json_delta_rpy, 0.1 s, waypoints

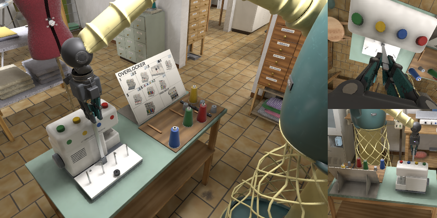R 823 204 306, 0 -1 -100, -42 -91 1, 13. Camera 402 704 794, 24 -76 -61, -95 -30 0

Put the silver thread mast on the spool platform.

{"arm": {"position": {"x": 0.2, "y": -0.4, "z": -3.3}, "rotation": {"roll": -0.1, "pitch": 0.5, "yaw": -0.7}, "grip": 0.07}}
